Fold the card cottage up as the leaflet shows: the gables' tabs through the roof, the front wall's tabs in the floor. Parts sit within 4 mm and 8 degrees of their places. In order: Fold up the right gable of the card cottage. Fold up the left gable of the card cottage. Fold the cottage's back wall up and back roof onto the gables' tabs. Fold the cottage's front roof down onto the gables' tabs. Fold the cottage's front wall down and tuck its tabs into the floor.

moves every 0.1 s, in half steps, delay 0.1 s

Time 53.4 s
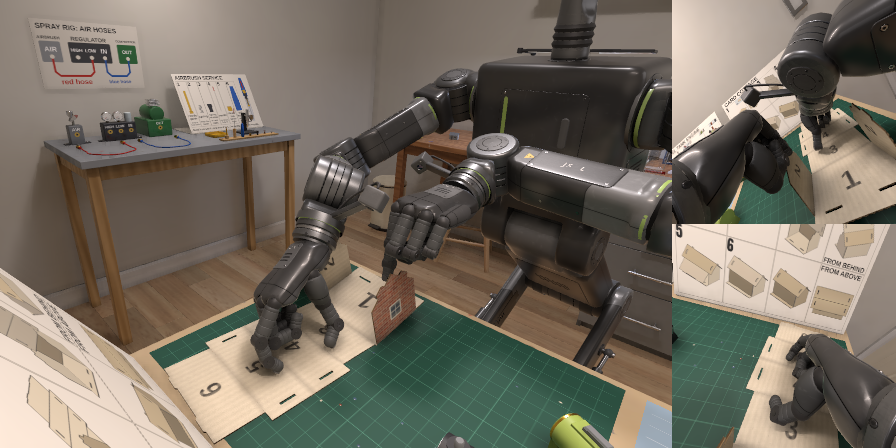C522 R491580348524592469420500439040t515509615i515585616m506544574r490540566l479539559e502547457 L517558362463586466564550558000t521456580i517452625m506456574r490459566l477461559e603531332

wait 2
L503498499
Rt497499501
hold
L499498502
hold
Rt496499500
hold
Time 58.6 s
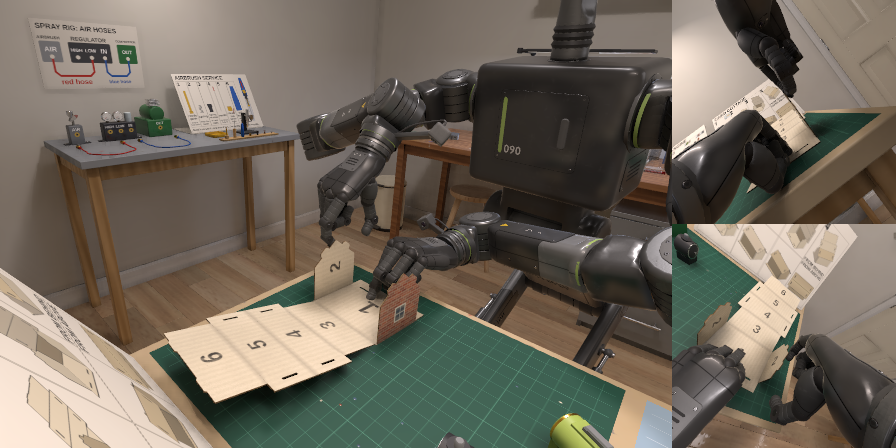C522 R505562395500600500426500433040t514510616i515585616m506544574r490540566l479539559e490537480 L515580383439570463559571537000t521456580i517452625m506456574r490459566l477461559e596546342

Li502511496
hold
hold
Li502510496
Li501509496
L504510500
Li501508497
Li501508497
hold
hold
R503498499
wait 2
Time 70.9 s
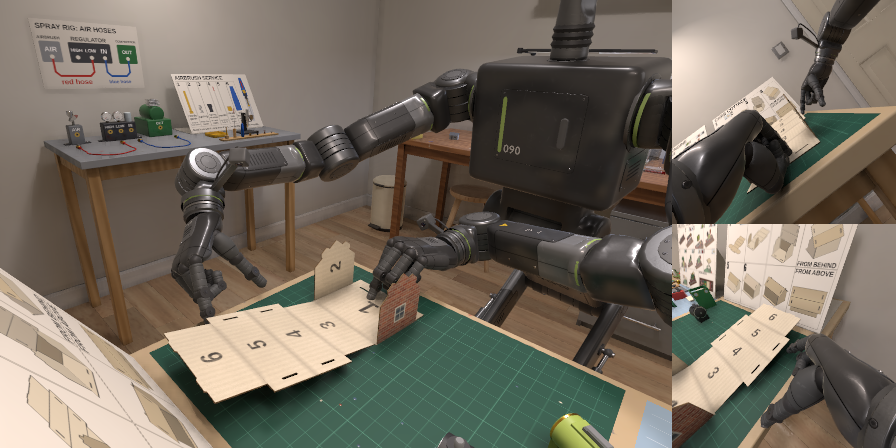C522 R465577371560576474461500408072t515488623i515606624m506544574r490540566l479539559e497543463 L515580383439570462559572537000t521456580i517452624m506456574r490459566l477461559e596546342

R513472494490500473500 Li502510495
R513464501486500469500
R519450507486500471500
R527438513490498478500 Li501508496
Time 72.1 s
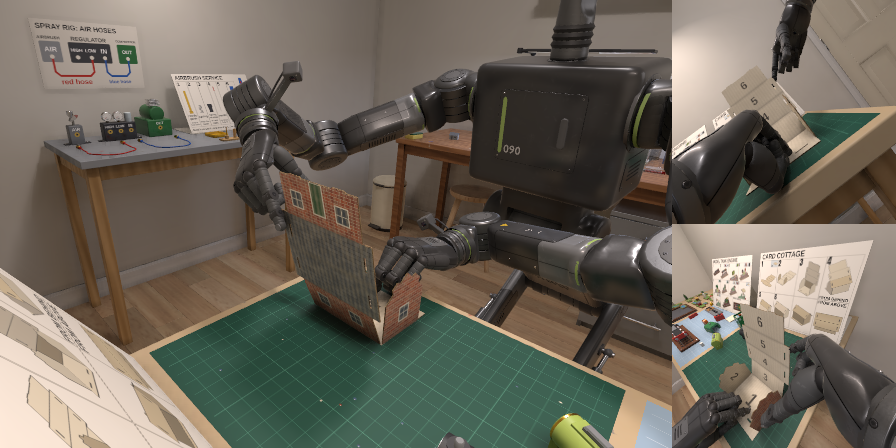C522 R488545385563573473460500408072t515488623i515607623m506544574r490540566l479539559e492543486 L515580383439570462559572537000t521456580i517453624m506456574r490459566l477461559e596546342

R574490559510498522500i501499500
R574502556510498519500
R570518552508498518500
R561530547508498518500 Li502511495
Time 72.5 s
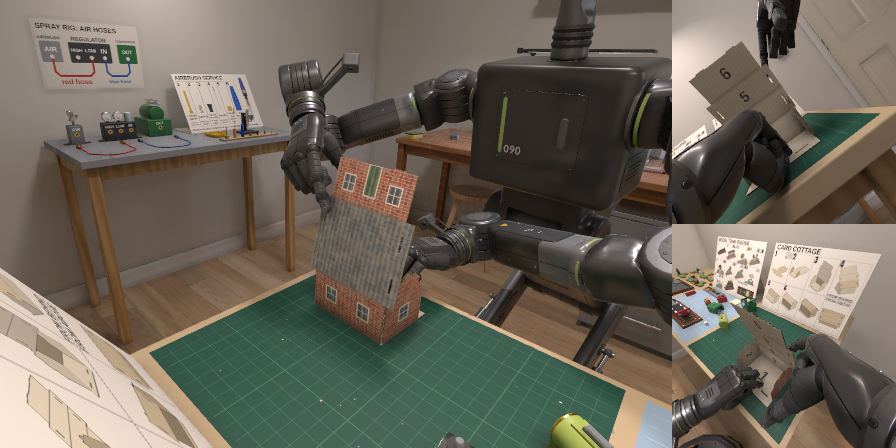C522 R502544397551583478460500408072t515488623i516607623m506544574r490540566l479539559e491541499 L515580383439570462559572537000t521456580i517453624m506456574r490459566l477461559e596546342

R546532533508498514500i500497501
R533528523506498510500i500495501 Li502510496
R522524515503498506500i500494502
R516522512502500504500i500493502e503500518
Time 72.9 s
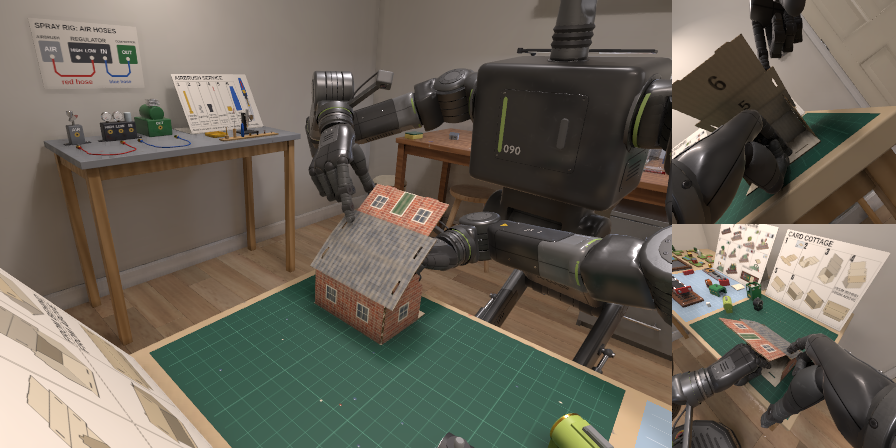C522 R510551404543589481461499408072t515488623i515606623m506544574r490540566l479539559e493542506 L515580383439570462559572537000t521456580i517453624m506456574r490459566l477461559e596546342

R512514507i500491503
Ri501490503 Li501510496
Ri501488503
Ri501488503
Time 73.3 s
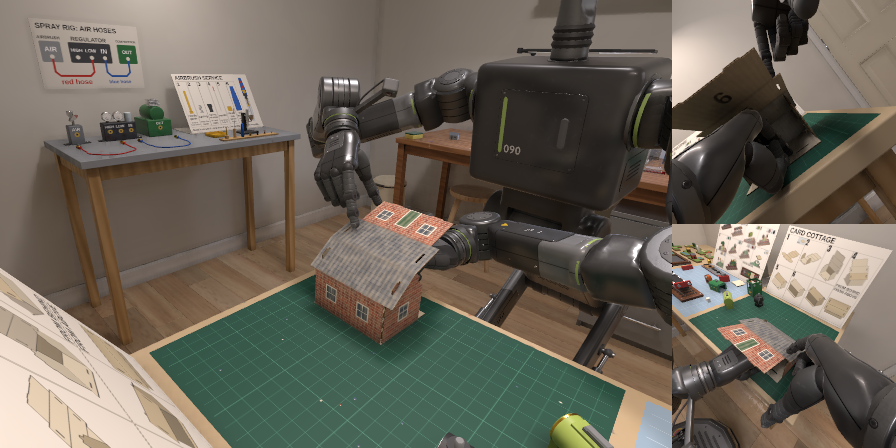C522 R512553405542589481460499408071t515488623i515604624m506544574r490540566l479539559e493542508 L515580383439570462559572537000t521456580i518453624m506456574r490459566l477461559e596546342

Ri500489503 L503510499i501509496
hold
Li501508497
Ri500494501
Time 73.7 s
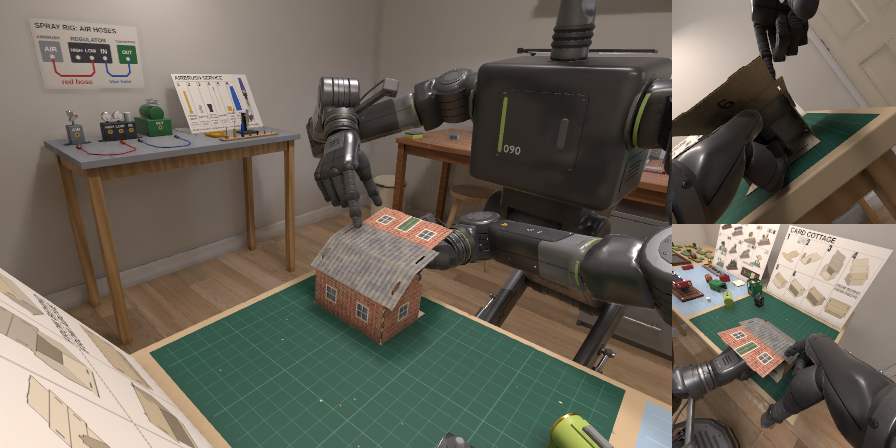C522 R512553405542589482460500408068t515488623i516597626m506544574r490540566l479539559e493542508 L515580383439570462559572537000t521456580i517454624m506456574r490459566l477461559e596546342

Ri499496500
Ri499497500
Ri499498500
hold
Ri500498500 Li500507497
hold
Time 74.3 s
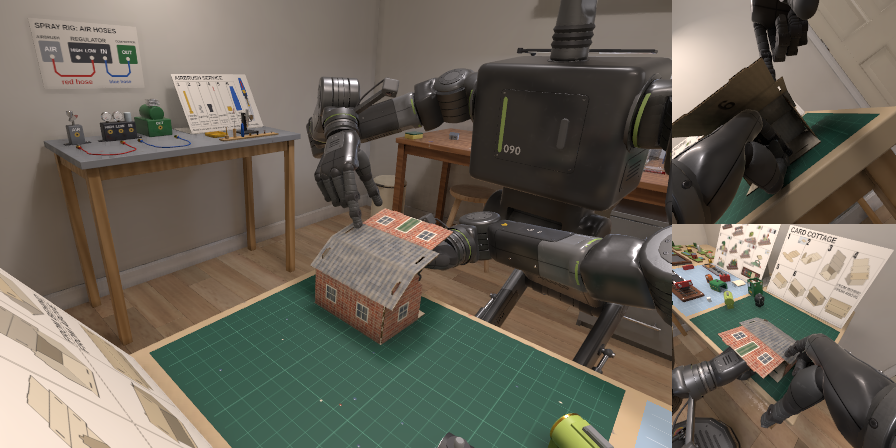C522 R512553405542589482461500408067t515488623i515596626m506544574r490540566l479539559e493542508 L515580383439570462559572537000t521456580i517453624m506456574r490459566l477461559e596546342

hold
hold
hold
R484478488502502501500t500507501i499492501
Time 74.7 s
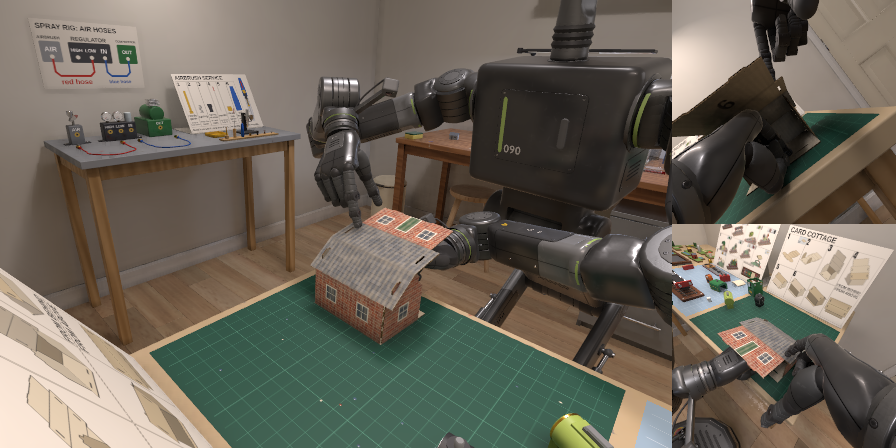C522 R512553405542589482461500408067t515488623i516597626m506544574r490540566l479539559e493542508 L515580383439570462559571537000t521456580i517453624m506456574r490459566l477461559e596546342

R464460475504506505500t500513501i499490500 L503508499
R441458459506516510500t500515501i499489500 L503500499i500507497
R430468448510526515500t500513500i500492499 L506490501
R438476439512532519500t500512500i500491499 L521486519501494498500
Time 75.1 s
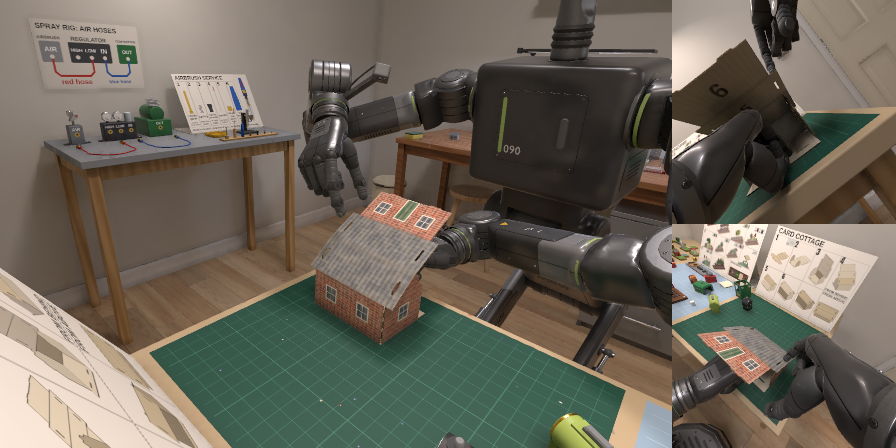C522 R503547399536591482454501411048t515502624i515586626m506544574r490540566l479539559e491539502 L515579383440570462560571537000t521456580i518455624m506456574r490459566l477461559e596546342

R465482433512532519500t500513500i500496500 L540486539501488498500i499503498e477520528
R500490436509526517500t500510500i500495500 L544488548501482498500i498497501e475540543
R526498443506520513500t500504500i500495500 L537490544502480497500i499495502e485558554
R540504447506518510500t501513498i502482497m500500498r500500498l500501498 L532492544504478498500i499495502e508590567
